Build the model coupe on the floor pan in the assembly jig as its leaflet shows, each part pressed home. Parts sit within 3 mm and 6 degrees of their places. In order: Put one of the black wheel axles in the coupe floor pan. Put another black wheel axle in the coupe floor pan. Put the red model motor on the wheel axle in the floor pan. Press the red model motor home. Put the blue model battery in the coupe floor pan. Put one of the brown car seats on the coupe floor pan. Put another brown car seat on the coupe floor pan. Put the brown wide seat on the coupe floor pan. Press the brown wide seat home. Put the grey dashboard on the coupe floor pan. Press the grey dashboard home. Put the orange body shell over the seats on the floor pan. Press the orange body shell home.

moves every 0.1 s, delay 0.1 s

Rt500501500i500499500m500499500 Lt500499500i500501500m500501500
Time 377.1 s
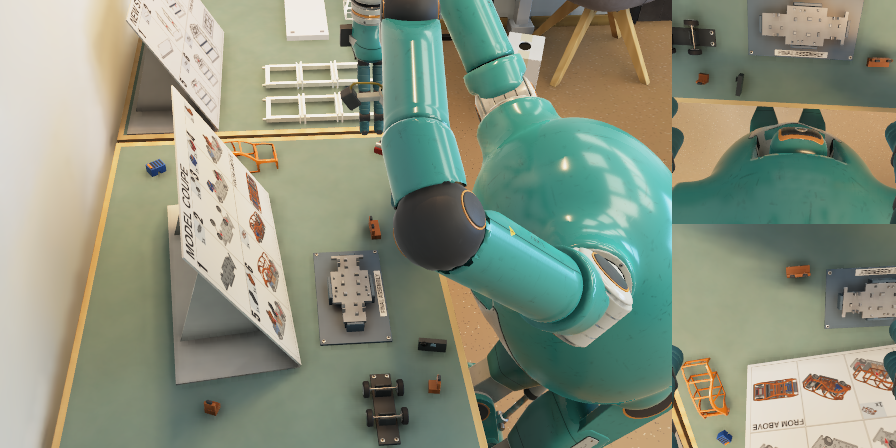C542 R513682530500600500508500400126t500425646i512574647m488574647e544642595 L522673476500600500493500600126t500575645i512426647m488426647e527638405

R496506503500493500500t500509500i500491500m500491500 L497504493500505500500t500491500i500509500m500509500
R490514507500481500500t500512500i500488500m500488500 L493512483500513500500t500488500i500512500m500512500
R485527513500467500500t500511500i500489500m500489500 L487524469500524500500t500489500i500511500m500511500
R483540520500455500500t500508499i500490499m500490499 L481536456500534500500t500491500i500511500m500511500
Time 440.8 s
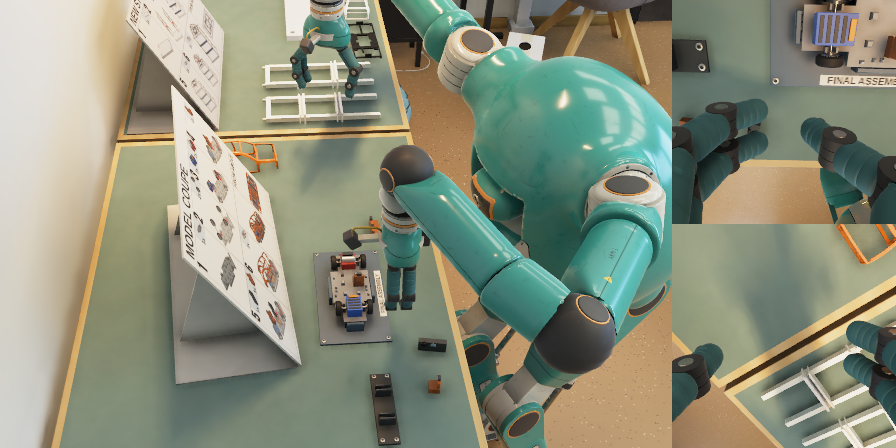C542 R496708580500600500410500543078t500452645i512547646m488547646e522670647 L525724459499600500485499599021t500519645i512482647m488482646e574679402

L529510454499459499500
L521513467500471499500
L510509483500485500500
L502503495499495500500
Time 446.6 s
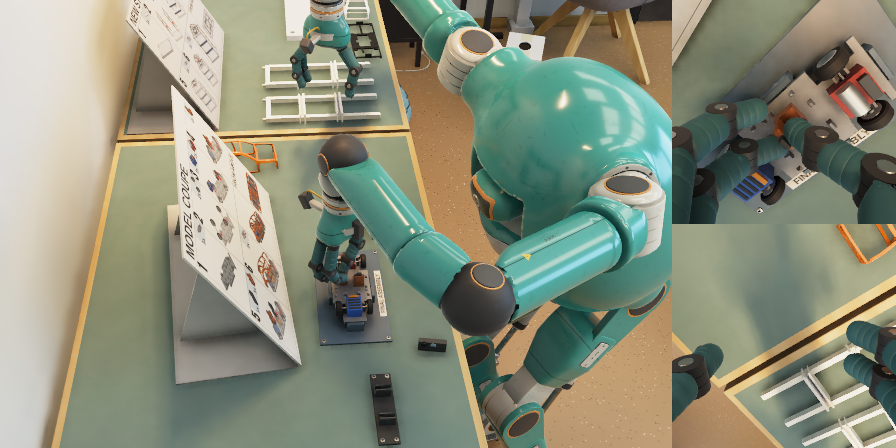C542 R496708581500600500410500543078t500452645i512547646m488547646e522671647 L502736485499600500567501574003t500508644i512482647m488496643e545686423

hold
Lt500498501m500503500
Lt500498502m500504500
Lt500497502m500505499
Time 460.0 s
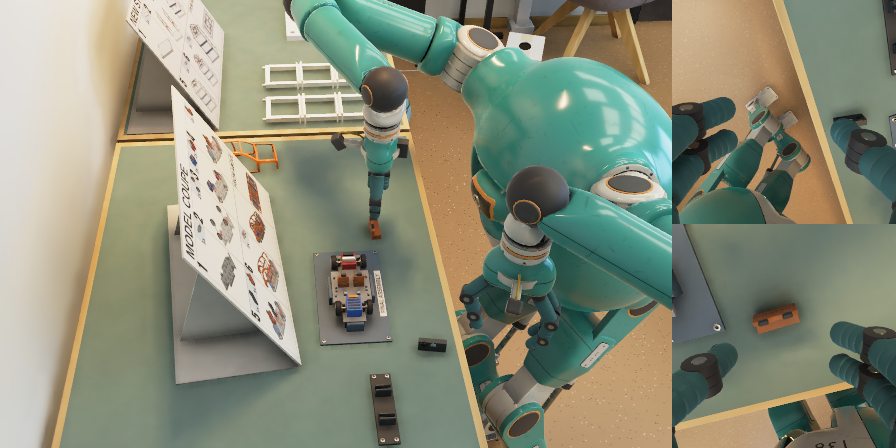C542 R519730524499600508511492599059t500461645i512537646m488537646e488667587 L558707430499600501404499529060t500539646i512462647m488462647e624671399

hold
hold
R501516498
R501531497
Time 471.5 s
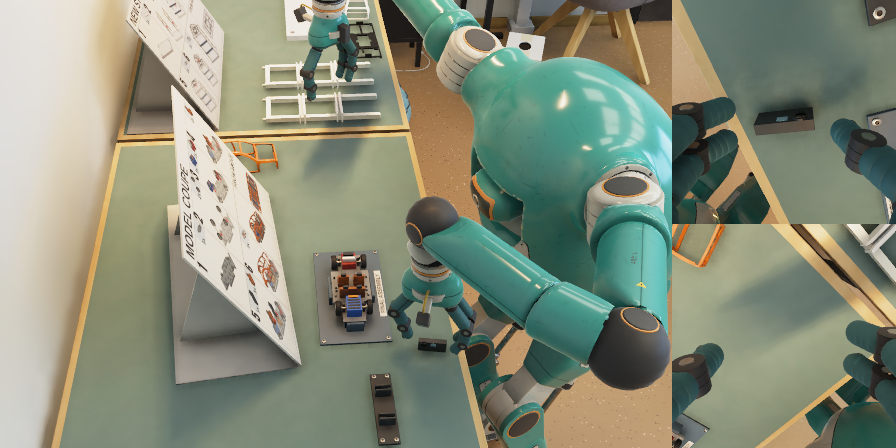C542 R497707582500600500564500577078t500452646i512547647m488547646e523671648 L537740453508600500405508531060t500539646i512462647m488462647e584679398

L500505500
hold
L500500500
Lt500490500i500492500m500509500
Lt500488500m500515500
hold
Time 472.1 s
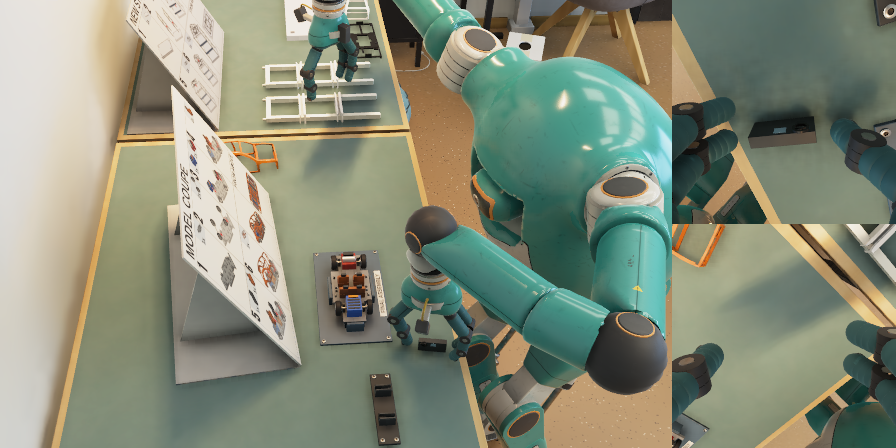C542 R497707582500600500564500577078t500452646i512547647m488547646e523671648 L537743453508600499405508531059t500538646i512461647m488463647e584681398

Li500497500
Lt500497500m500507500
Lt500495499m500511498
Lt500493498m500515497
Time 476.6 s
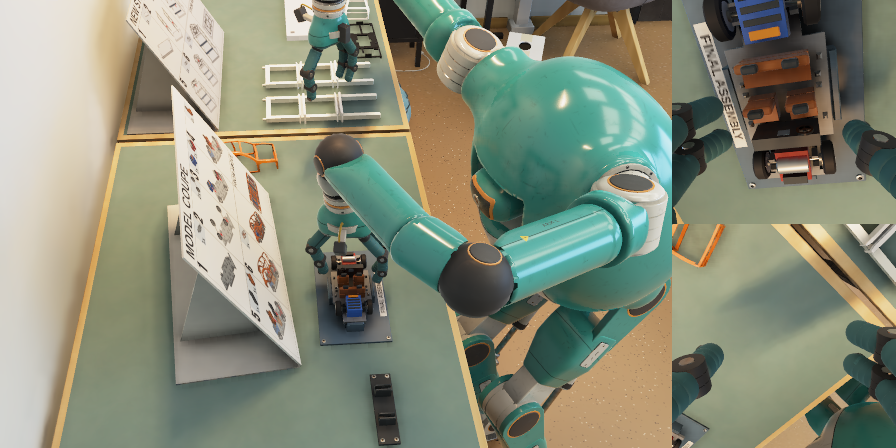C542 R497707582500600500564500577078t500452646i512547647m488547646e523670648 L506738488509600501402509517074t500547645i512454647m488457647e544680426

Lt500493501m500505500
Lt500496500
hold
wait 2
L502491500500500505500
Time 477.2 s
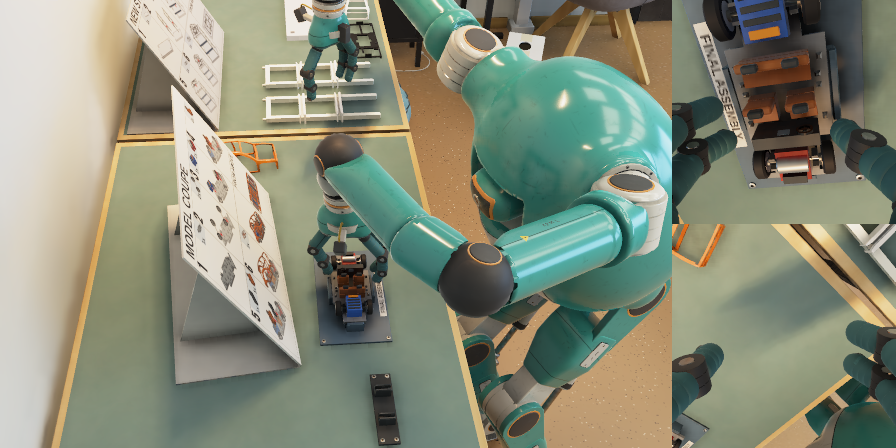C542 R497707582500600500564500577078t500452646i512547647m488547646e523670648 L506738488509600501402509517064t500539646i512454647m488462647e544680426

L504483500499500509500
L511485500
L518493501500500502500
L520499500
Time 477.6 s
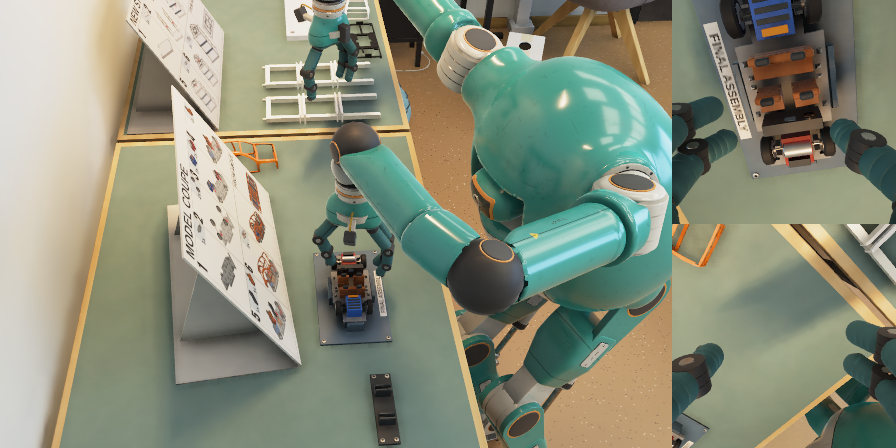C542 R497707582500600500564500577078t500452646i512547647m488547646e523670648 L508733489501600500401501517064t500539646i512454647m488462647e547677424

L518503500e507496494
L511506500
L504507501
L500508500
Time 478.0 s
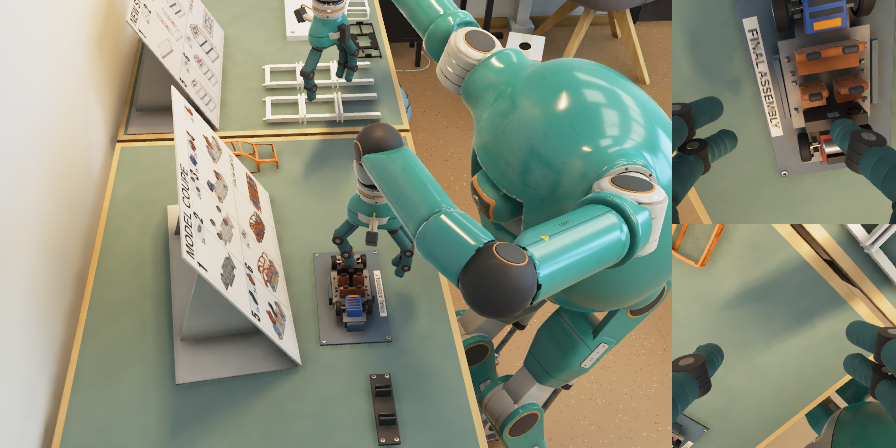C542 R497707582500600500564500577078t500452646i512547647m488547646e523671648 L516733489500600500401500517064t500539646i512454647m488462647e550676421

L500510500
L501513499
L501515499t500501501
L501514499t500502502
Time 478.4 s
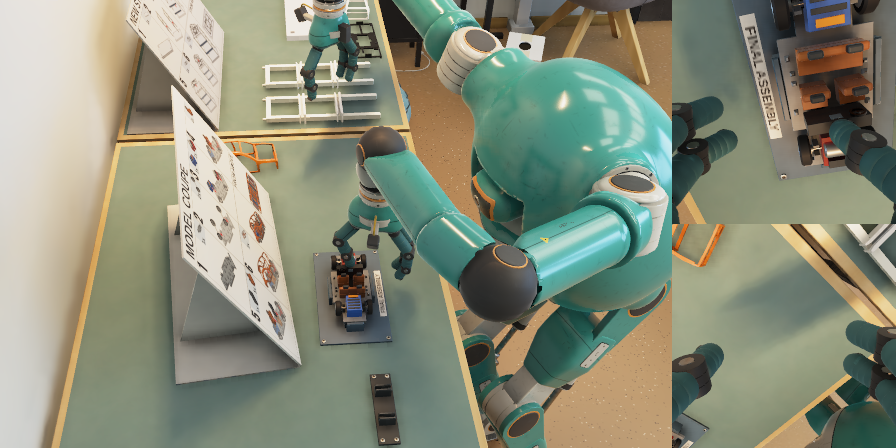C542 R497707582500600500564500577078t500452646i512547647m488547646e523671648 L515735489497600501401497517063t500538644i512454647m488462647e550676421

L502512499t500504503
L501505499t500505504
L501496499t500505504
L500489499t500505503
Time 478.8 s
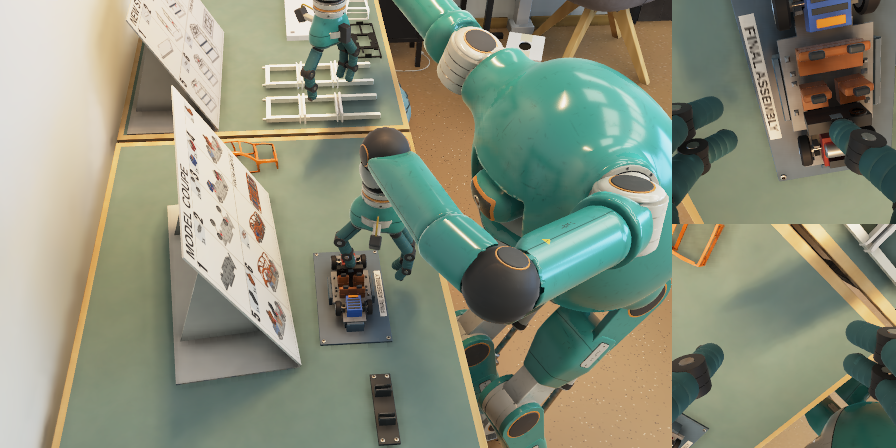C542 R497707582500600500564500577078t500452646i512547647m488547646e523671648 L516735489496600501401496517063t500538646i512454647m488462647e550676420

L499484500t500502500
L500488501t500498498
Lt500497497
Lt500497498
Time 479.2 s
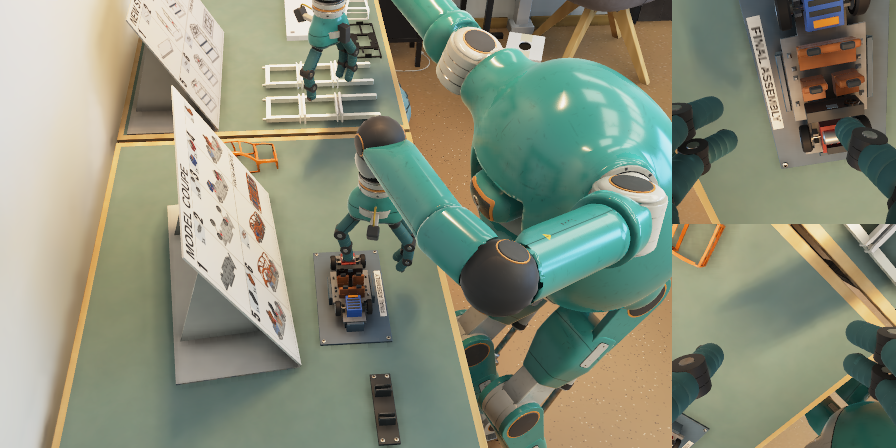C542 R497707582500600500564500577078t500452646i512547647m488547646e523671648 L516730489500600500401499517067t500542648i512454647m488462647e550674421

hold
R499501500500502500500 L501500498
R494503500500510500500 L508498488
R489507498500521500500 L518496476
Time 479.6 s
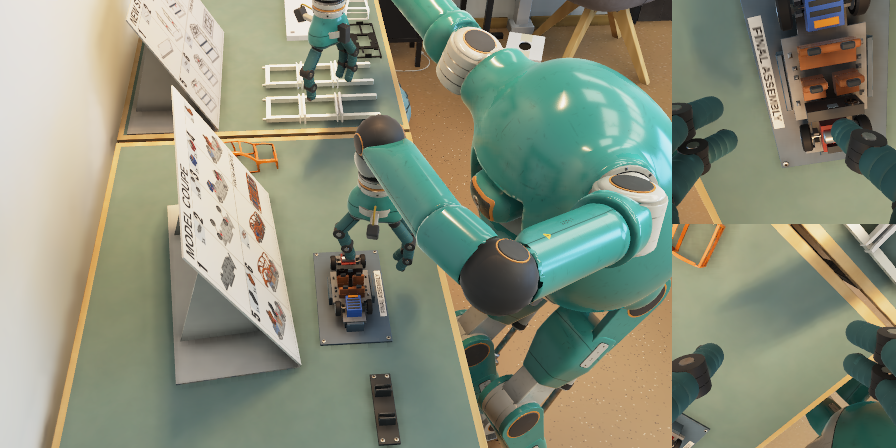C542 R497707582500600500565500576078t500452646i512547647m488547646e523671648 L516730488500600500401500517064t500539646i512454647m488462647e550674421

R483513497500534500500 L528494462
R477519496500544500500 L535492452e553494463
R475523496500548500500 L539485448
R475526496500549500500 L539478447
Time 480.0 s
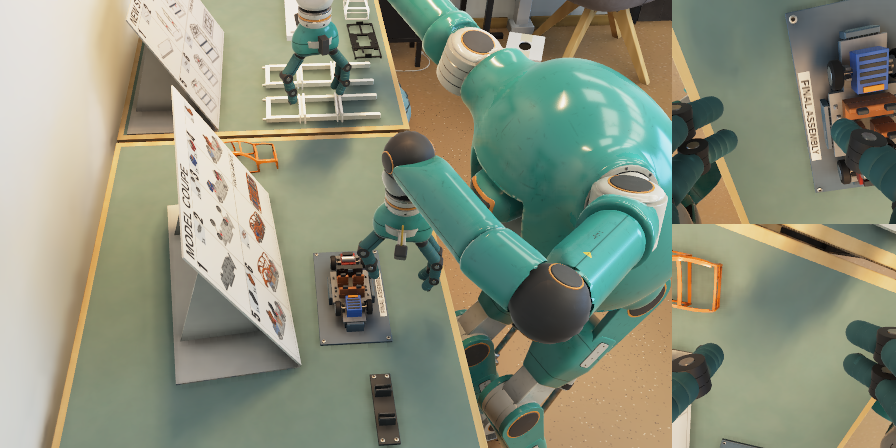C542 R489713581500600500593500537078t500452646i512547647m488547646e520671647 L527727473499600500401499517064t500539646i512454647m488462647e567673408

R475527497500549500500 L539474446
R475525497500549501500e490502493 L539470446
R475521496500549501500e489500491 L539470447
R475516496500549501500 L537473449
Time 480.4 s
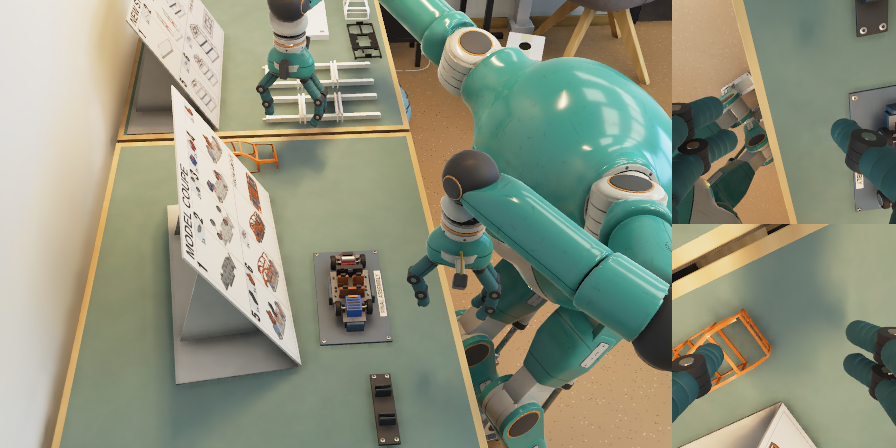C542 R478725579501600500593499464078t500452646i512547647m488547646e515673644 L544716449499600500401499517064t500539646i512454647m488462647e599670398

R475510496500549500500 L530480459
R476505497500547500500 L521487470
R480502498500538500500 L511494484
R486501498500527500500 L503498495
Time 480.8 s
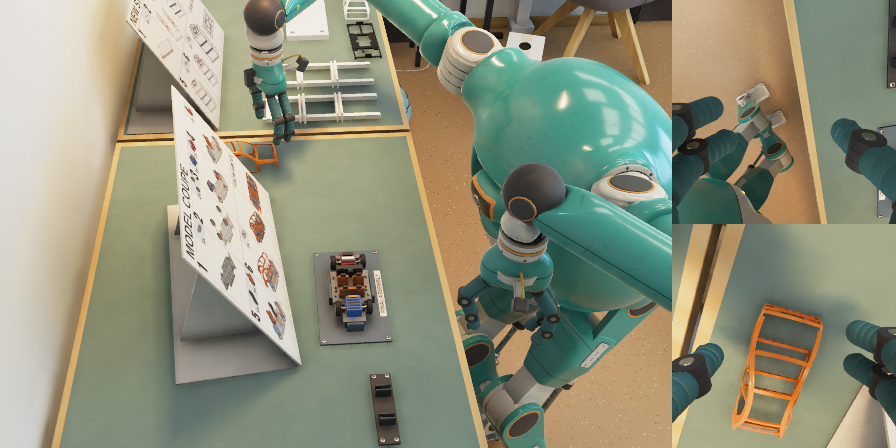C542 R467729578500600500544500410078t500452646i512547647m488547646e509674639 L558707430500600500401500517064t500539646i512454647m488462647e623671399

R493500499500515501500
hold
hold
hold
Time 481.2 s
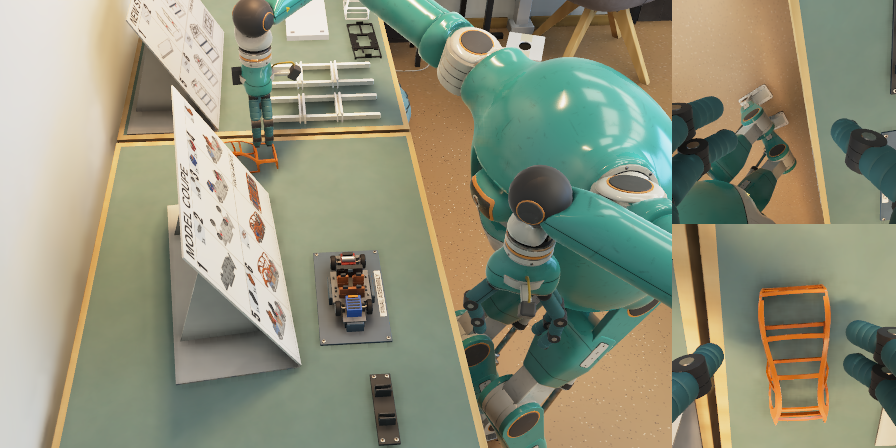C542 R463730577500600500519500402078t500452646i512547647m488547646e508674637 L559706429500600500401500517064t500539646i512454647m488462647e624671399

R500514495500498500500
R500528491500497500500
R500530494
R501525498
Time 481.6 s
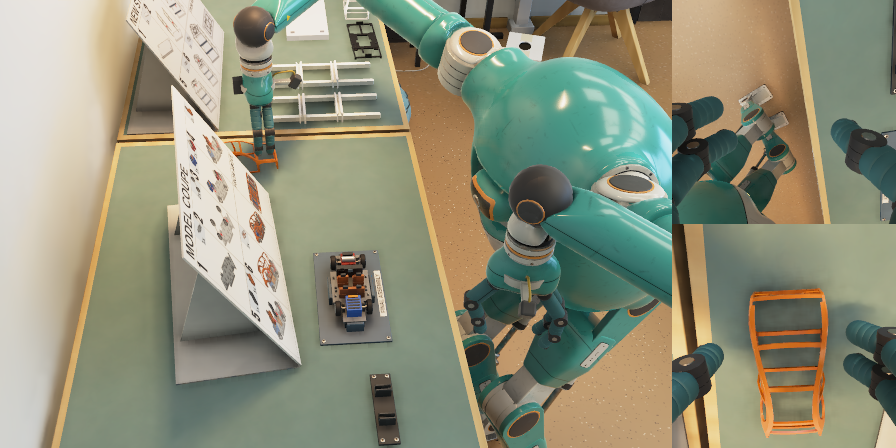C542 R463736575500600500522500402078t500452646i512547647m488547646e506675637 L559706429500600500401500517064t500539646i512454647m488462647e624671399

R501515500
R500505500499500500500
hold
hold
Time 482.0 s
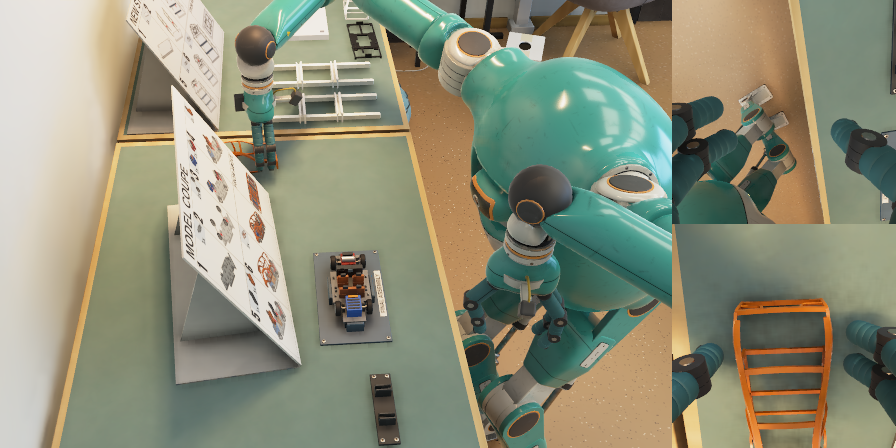C542 R464743575500600500522500402078t500452646i512547647m488547646e506677636 L559706429500600500401500517064t500539646i512454647m488462647e624671399

Rt500504500i500496500m500495500
Rt500512500i500488500m500488500
Rm500488500
Rt500511500i500489500m500489500
Rt500502500i500498500m500498500
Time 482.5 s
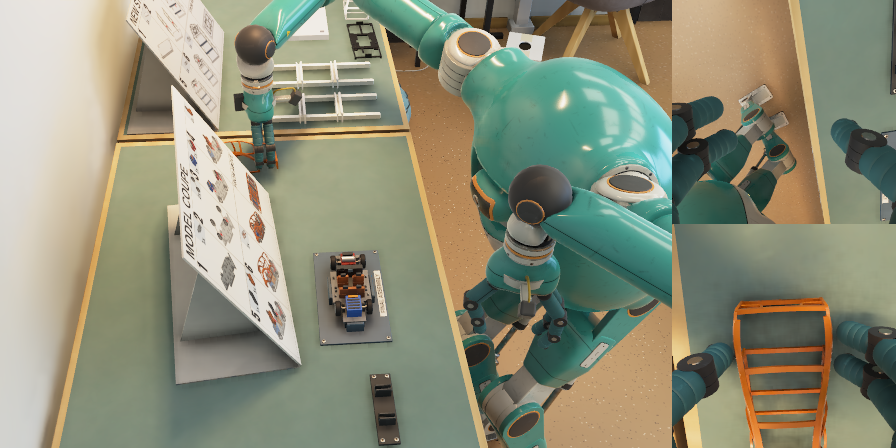C542 R464743575500600500522500402061t500461646i512538647m488538646e506677637 L559706429500600500401500517064t500539646i512454647m488462647e624671399

Rt500504499i500498499m500497499
R500498500m500497500
R500487500t500506499i500496500m500495500
R503474501500499500500i500496500
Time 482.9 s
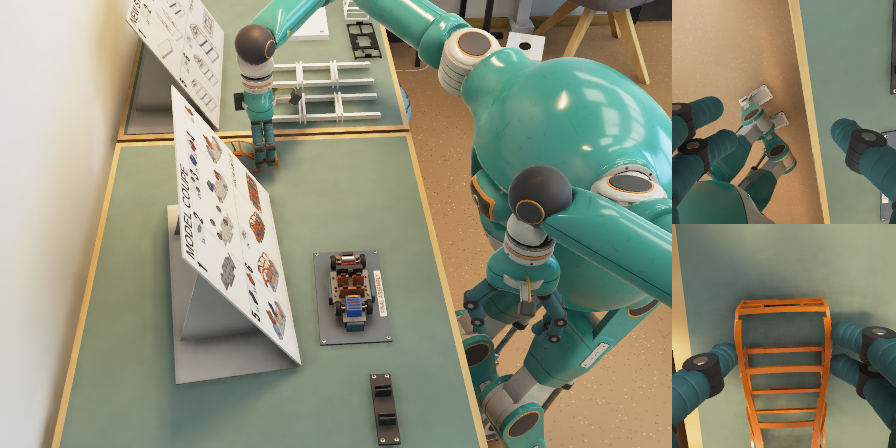C542 R464742575500600500522500402057t500462645i512536646m488537646e506677637 L559706429500600500401500517064t500539646i512454647m488462647e624671399

R514464506500495500500
R529462512500491500500m500495499
R544474518501485500500
R555490520501481499500
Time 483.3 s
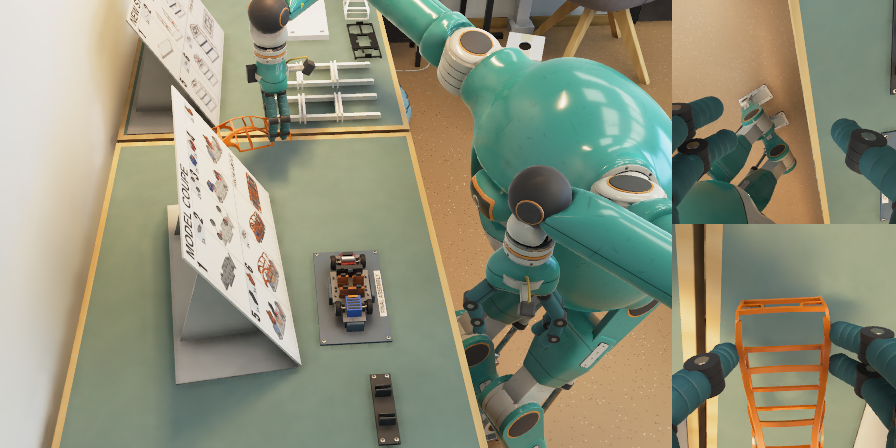C542 R472727578499600499532500405056t500463645i512536647m488536647e511674641 L559706429500600500401500517064t500539646i512454647m488462647e624671399

R554499513500480499500
R547501502500480499500
R538501487500479499500
R529500472500479499500
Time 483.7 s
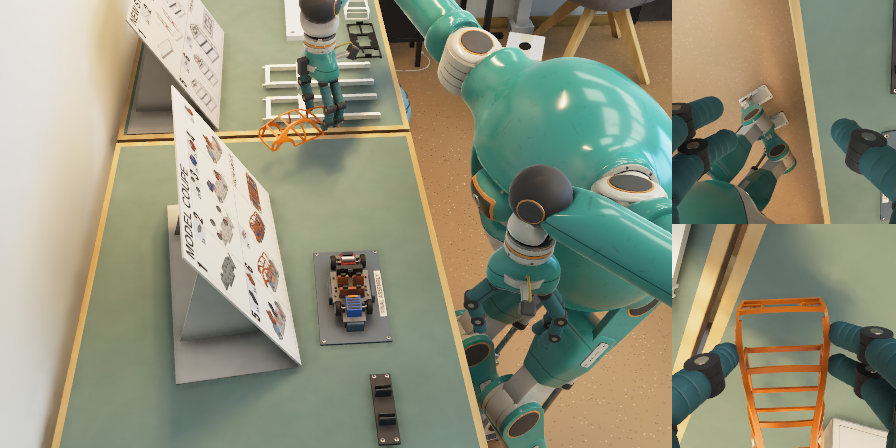C542 R495726582500600500559500419055t500463645i512535647m488535646e525672650 L559706429500600500401500517064t500539646i512454647m488462647e624671399

R518500456500479499500e462496473
R511501444500479499500e449493457
R507500436500480500500e446492444
R505500432500480500500e449494435
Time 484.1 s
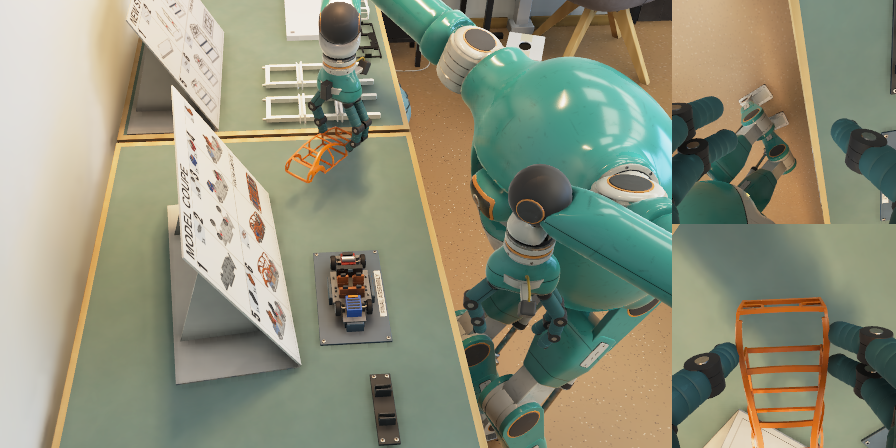C542 R502726561500600500582500442055t500463645i512535647m488535646e511670639 L559706429500600500401500517064t500539646i512454647m488462647e624670399

R504500432499479499500e458496431
R504500432499479499500
R505500432499480500500
R505500432499480500500
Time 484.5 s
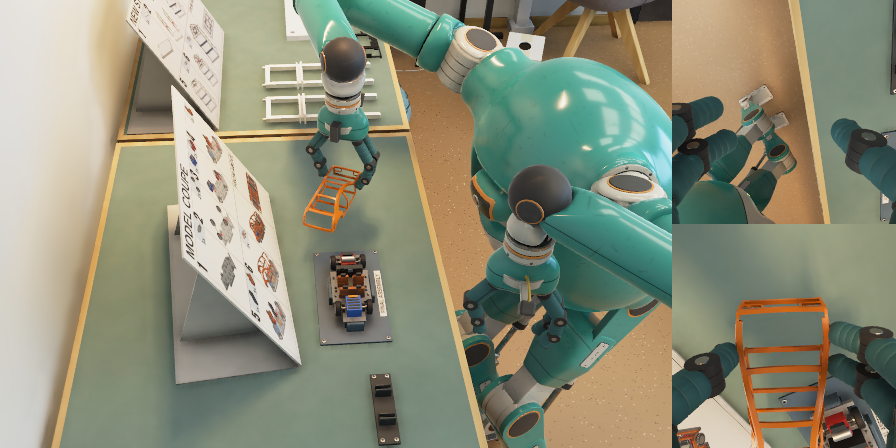C542 R504726531501600501596499471055t500463645i512535647m488535646e491669608 L559706429500600500401500517064t500539646i512454647m488462647e624671399

R504500433499479500500
R504501435499480500500
R503501447499484501500e502502450
R502502463498488501500e504501466
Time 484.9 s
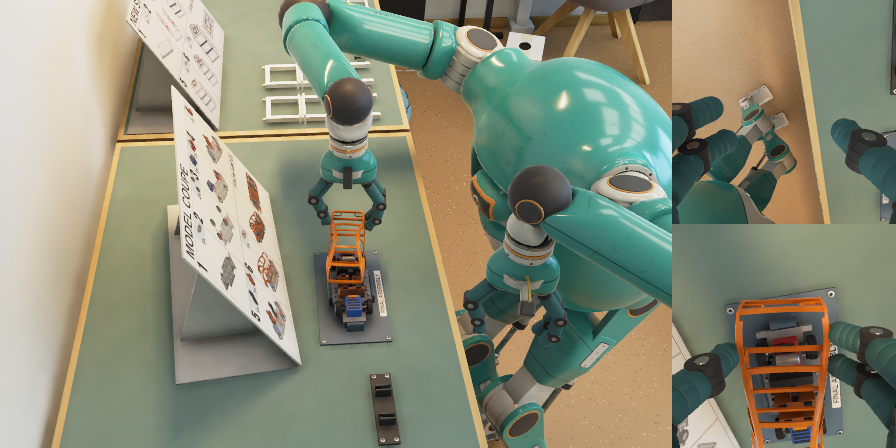C542 R506726502501600501600499500055t500463645i512535647m488535646e486670577 L559706429500600500401500517064t500539646i512454647m488462647e624671399

R501501481498494500500e502502484
R500501495e501500495
R499500500e500500500
Re500499502
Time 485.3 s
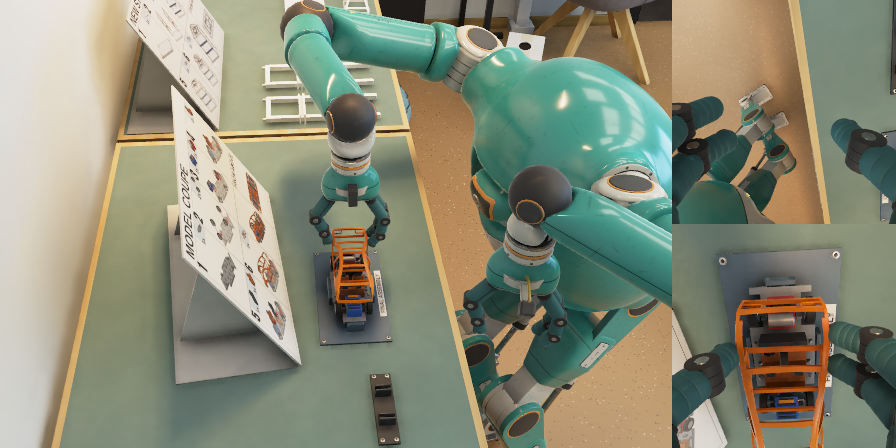C542 R506726495501600500600499508055t500463645i512535647m488535646e487671567 L559706429500600500401500517064t500539646i512454647m488462647e624670399

hold
hold
R499502500498499499500
R499504500496498499500
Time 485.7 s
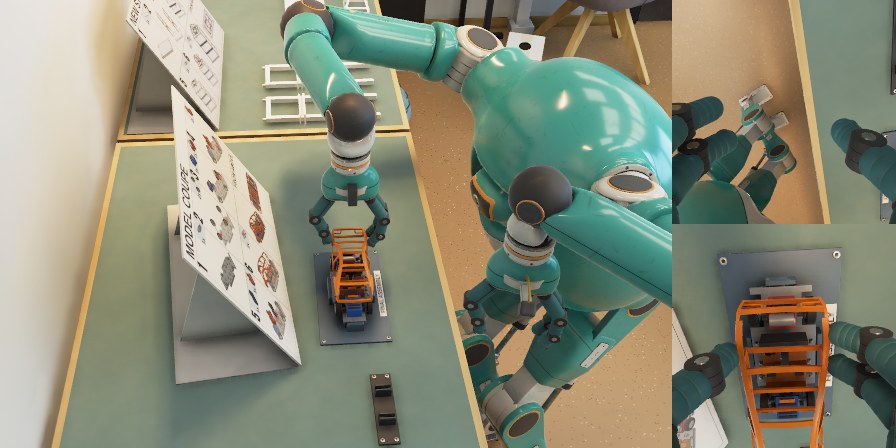C542 R506726495501600499600499508055t500463645i512535647m488535646e487670568 L559706429500600500401500517064t500539646i512454647m488462647e624670399

R499505501497498499500
R500506501
R500508500
R500509500
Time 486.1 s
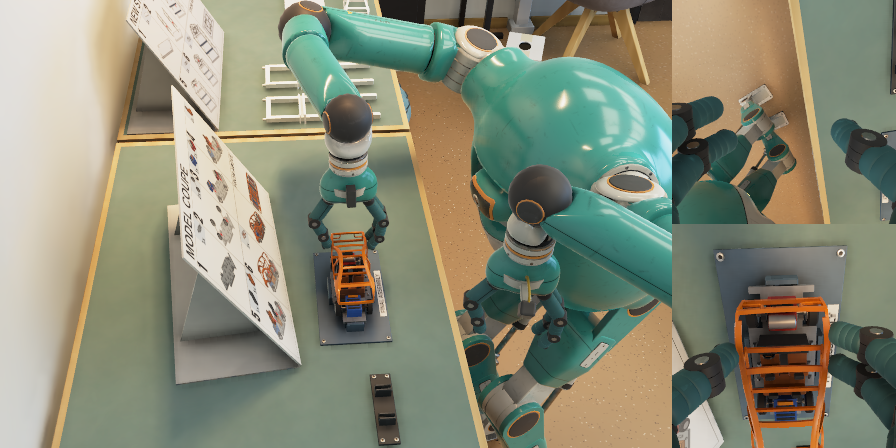C542 R506729495502600496599498511056t500463645i512535647m488536646e486672570 L559706429500600500401500517064t500539646i512454647m488462647e624670399

R500509500
R500509500
R500507500
R500504500
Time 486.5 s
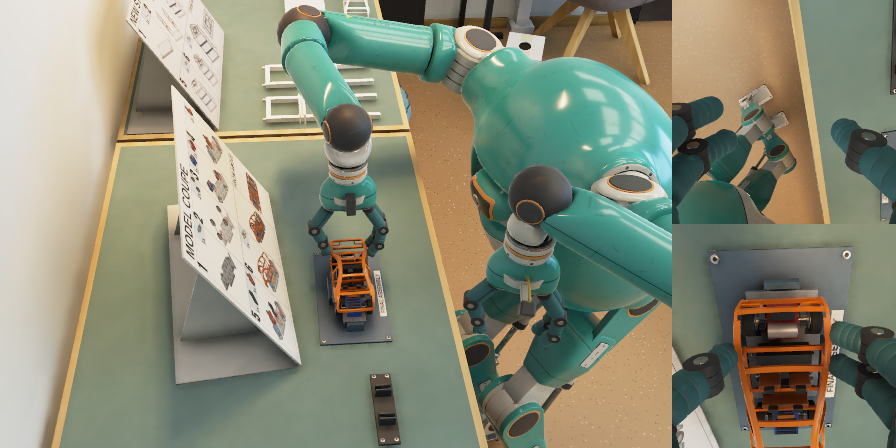C542 R506733495502600496599498511057t500462646i512536647m488536646e486674570 L559706429500600500401500517064t500539646i512454647m488462647e624670399

hold
R500501500
hold
hold
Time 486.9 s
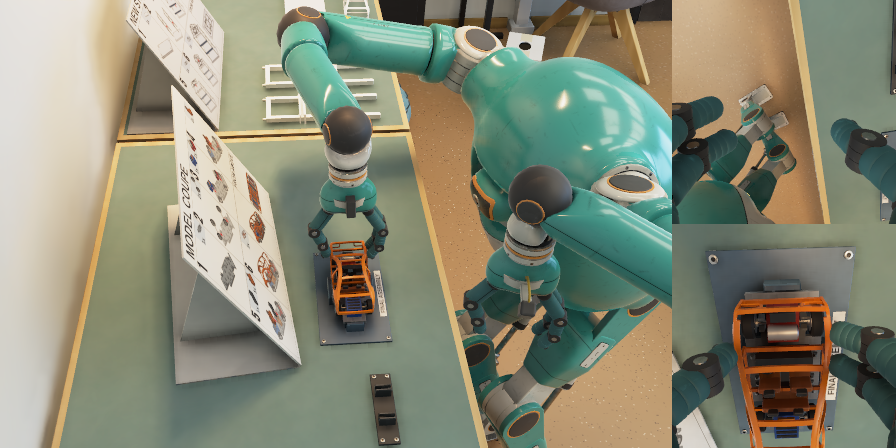C542 R506734495502600496599498511057t500462646i512536647m488536646e486675570 L559706429500600500401500517064t500539646i512454647m488462647e624670399

hold
R500500500499501501500
R500501500
R500503500
R500504500
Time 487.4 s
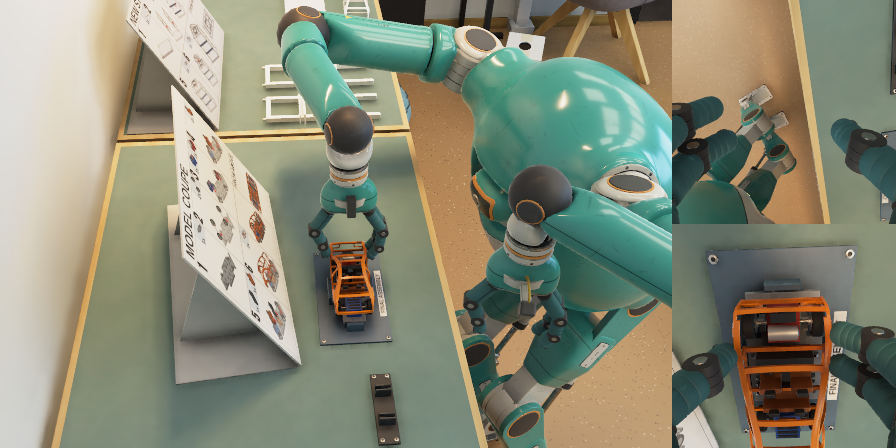C542 R506734495501600495600499510057t500462646i512536647m488536646e486675570 L559706429500600500401500517064t500539646i512454647m488462647e624670399

R500504500
R500504500
R500504499
R500504499
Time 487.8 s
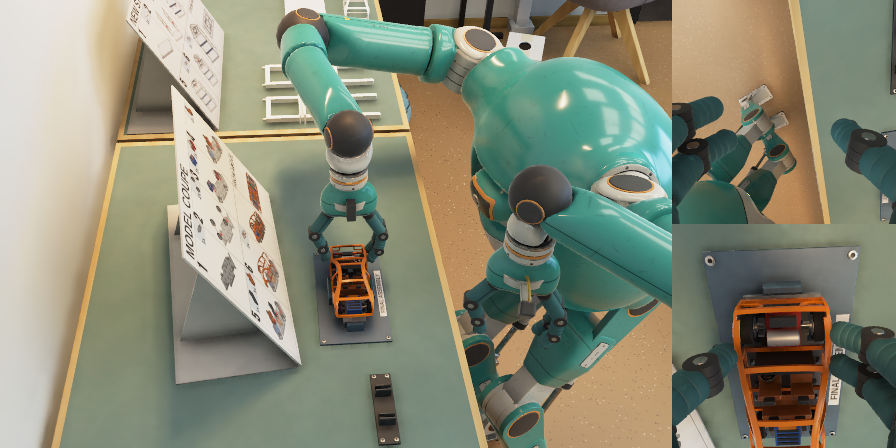C542 R506736495501600495600499510057t500462646i512536647m488536646e485676570 L559706429500600500401500517064t500539646i512454647m488462647e624670399

R500504500
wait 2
Rt500505500
Rt500502500i500499500m500498500
Rt500499500i500501500m500501500
Rt500498500i500502500m500502500
Rt500497500i500504500m500504500
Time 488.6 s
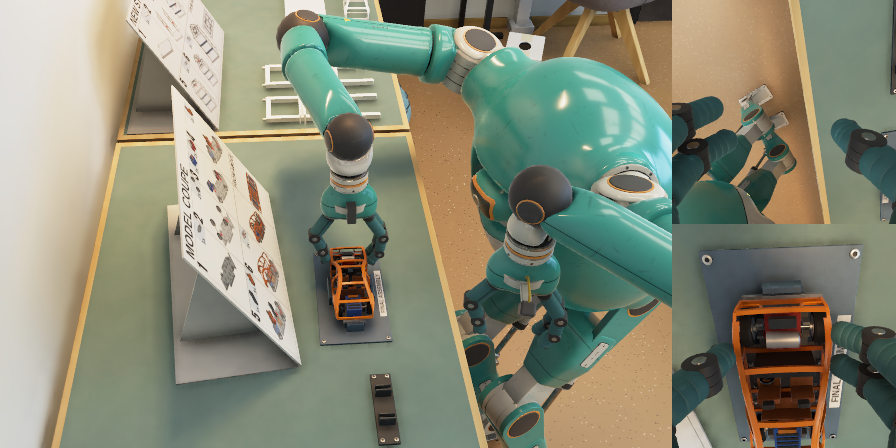C542 R506737495501600495600499510059t500461646i512537647m488537646e485677570 L559706429500600500401500517064t500539646i512454647m488462647e624670399

Rt500496500i500505500m500505500
Rt500495500i500506500m500506500
Rm500504500
Rt500498500
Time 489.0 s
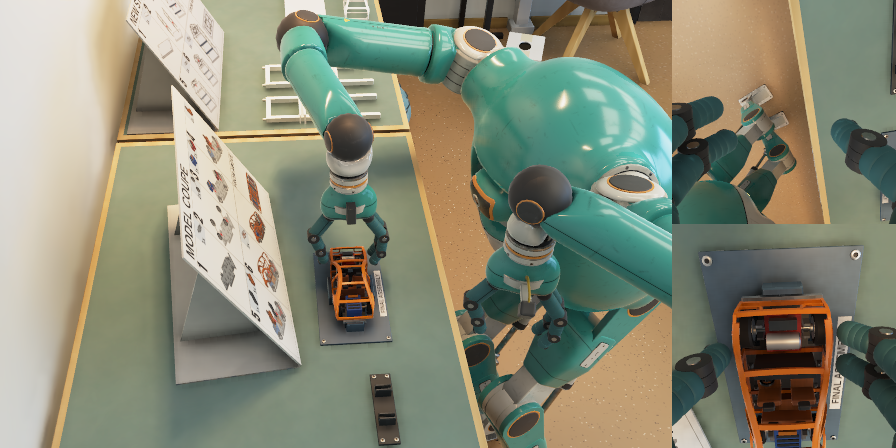C542 R506737495501600495600499510069t500456646i512542647m488542646e485677570 L559706429500600500401500517064t500539646i512454647m488462647e624670399

hold
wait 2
R500492500503500500500
R500483499505500501500
R502479498504500501500
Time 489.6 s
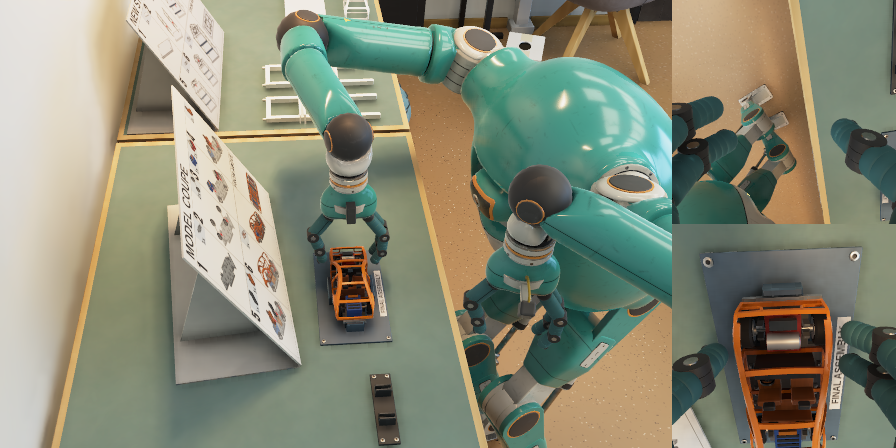C542 R506736495501600497600499510071t500455646i512543647m488543646e486676569 L559706429500600500401500517064t500539646i512454647m488462647e624670399

R505481497
R513487489
R522493481
R527499478
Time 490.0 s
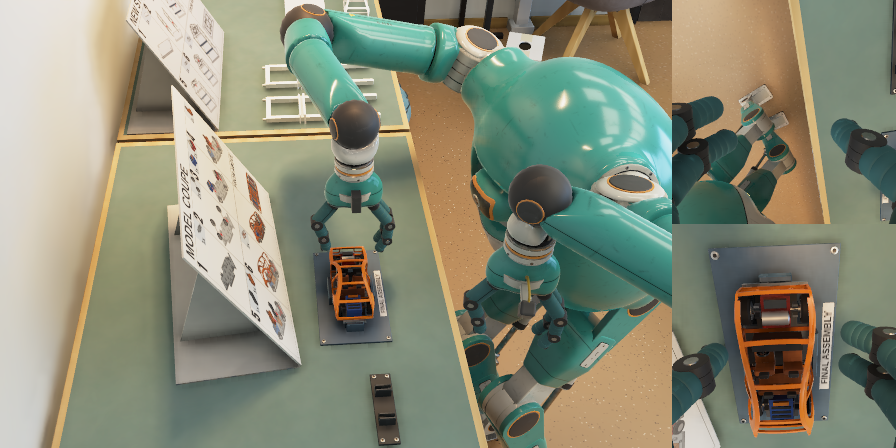C542 R509728493501600500600499509071t500455646i512543647m488543646e488671564 L559706429500600500401500517064t500539646i512454647m488462647e624670399

R524503481
R514506489
R504507497
R500509500
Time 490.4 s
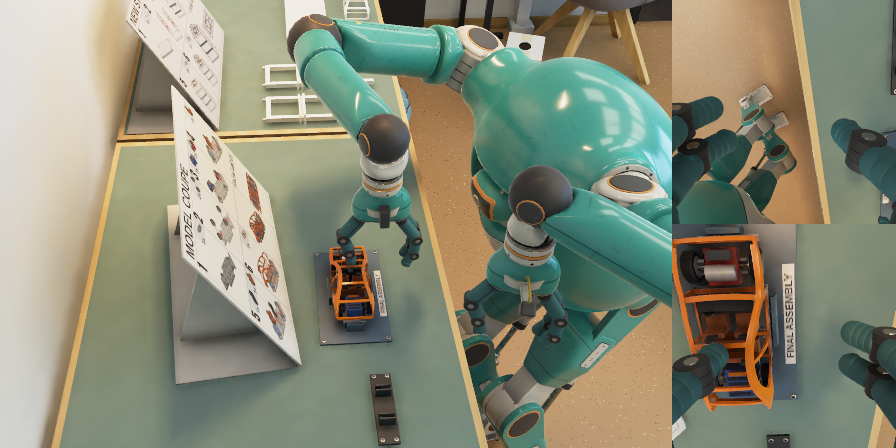C542 R518729485500600501600500509071t500455646i512543647m488544646e491671555 L559706429500600500401500517064t500539646i512454647m488462647e624670399

R500511500
R500514500
R499516500
R499516500
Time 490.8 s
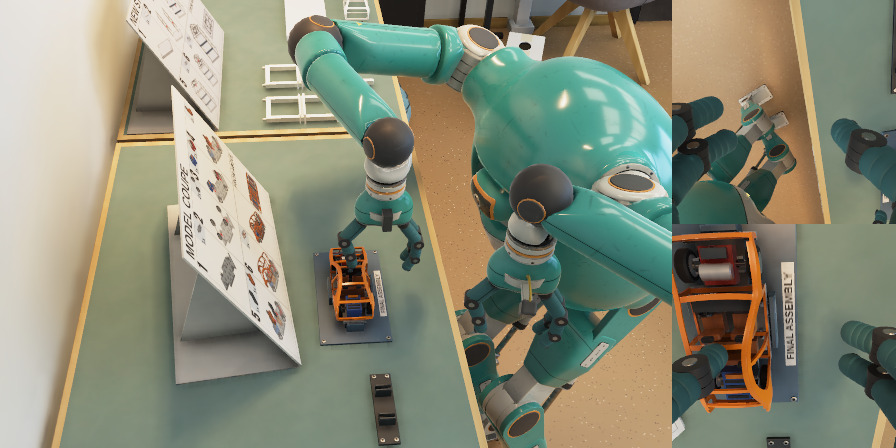C542 R518730485498600500600502509071t500455645i512543647m488544646e491671554 L559706429500600500401500517064t500539646i512454647m488462647e624670399

R499514500
R499506500
R499497500
R499489500t500500502
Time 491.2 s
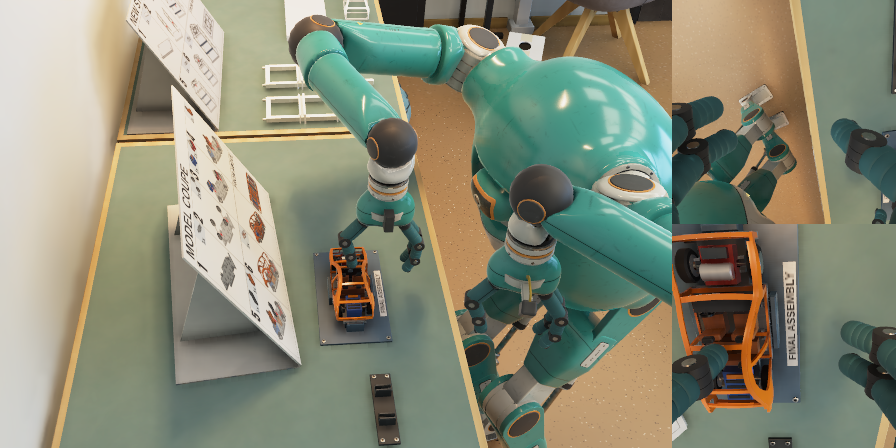C542 R519730485497600500600503509071t500455645i512543647m488544646e491671554 L559706429500600500401500517064t500539646i512454647m488462647e624671399

R499483501t500500501
R500488501
Rt500500499
hold
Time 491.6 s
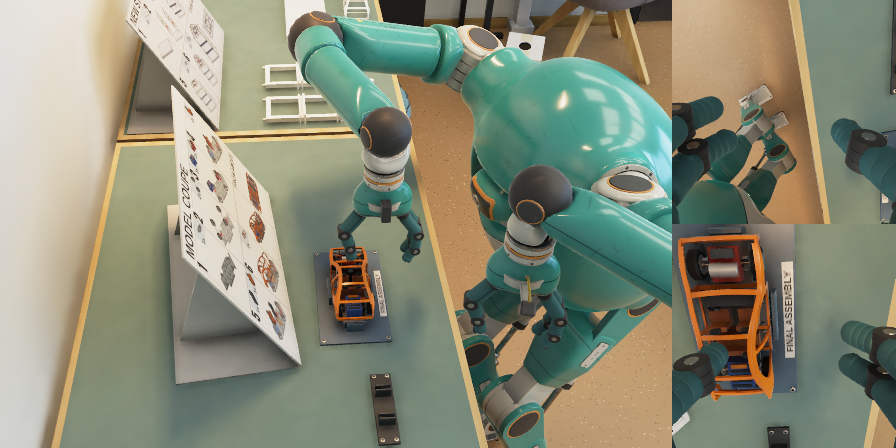C542 R518725485500600500600500509072t500455646i512543647m488544646e491669555 L559706429500600500401500517064t500539646i512454647m488462647e624671399

hold
R497501514t500496500i500505500m500505500
R493501531t500487500i500513500m500513500
R488493548t500486500i500514500m500514500
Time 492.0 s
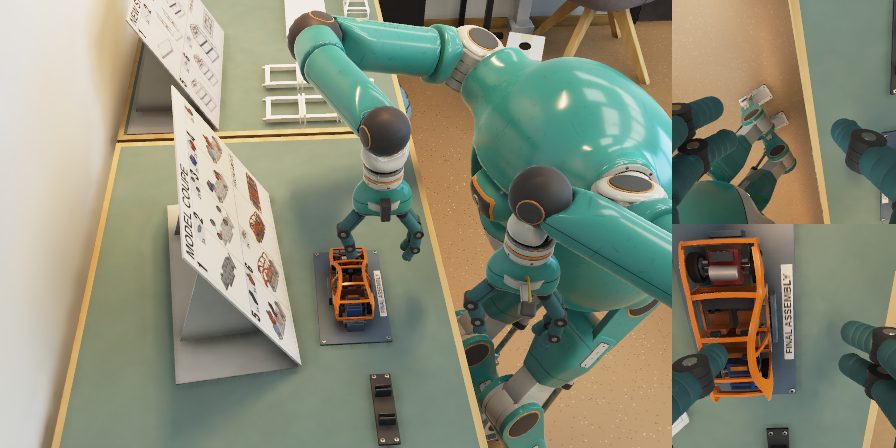C542 R518726487500600500600500509073t500454645i512544647m488544646e491669557 L559706429500600500401500517064t500539646i512454647m488462647e624670399

R486482560500500501500
R485470566e499485569
R486464565e507483568
R489467552
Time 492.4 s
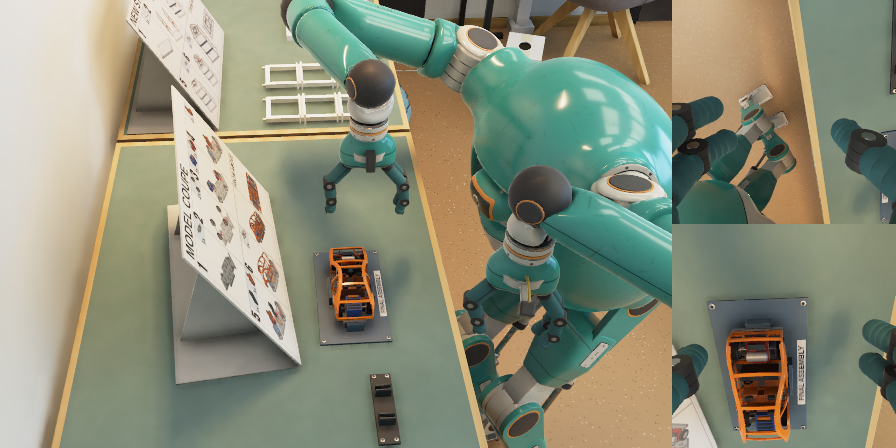C542 R512718512500600499600501509099t500441645i512557647m488557647e487666582 L559706429500600500401500517064t500539646i512454647m488462647e624670399

R492476537
R495487519
R498496506
hold
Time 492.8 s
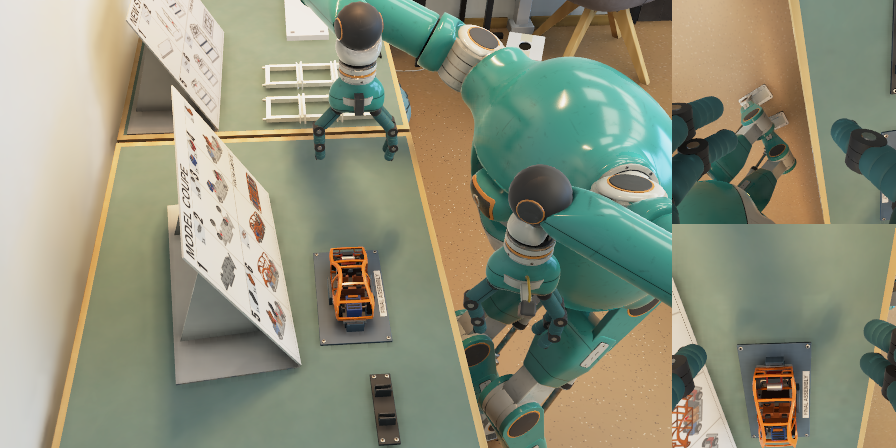C542 R508708529500600499600500509100t500441645i512558647m488558647e491663600 L559706429500600500401500517064t500539646i512454647m488462647e624670399

hold
hold
hold
hold
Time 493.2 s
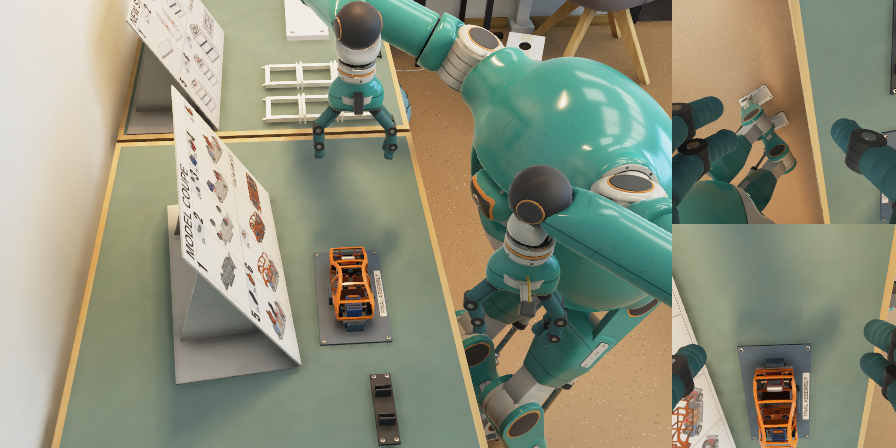C542 R508707529500600500600500509100t500441645i512558647m488558647e491663600 L559706429500600500401500517064t500539646i512454647m488462647e624670399

hold
hold
hold
hold
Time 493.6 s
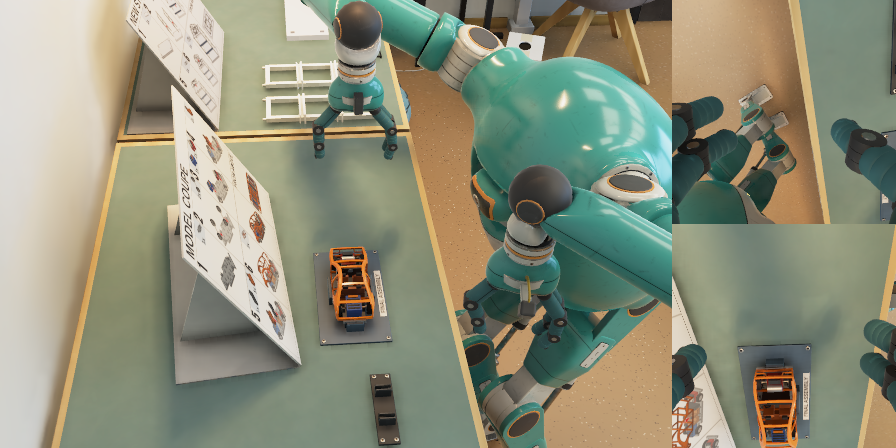C542 R508707529500600500600500509100t500441645i512558647m488558647e491663600 L559706429500600500401500517064t500539646i512454647m488462647e624670399

hold
hold
hold
hold
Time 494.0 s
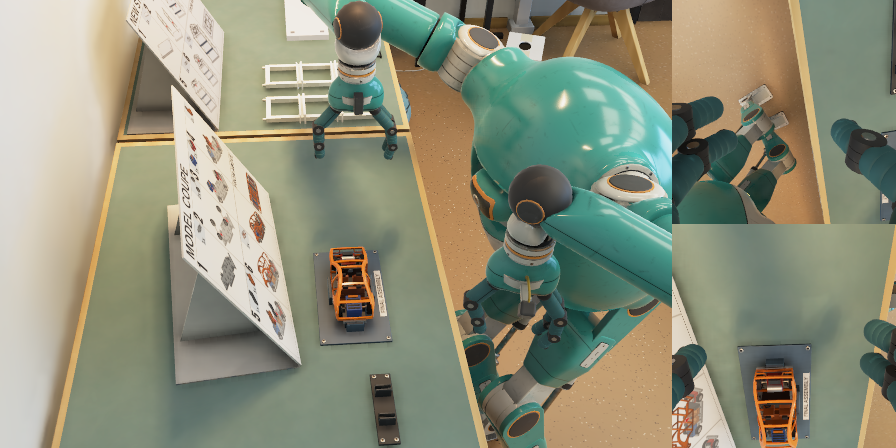C542 R508707529500600500600500509100t500441645i512558647m488558647e491663600 L559706429500600500401500517064t500539646i512454647m488462647e624670399

done
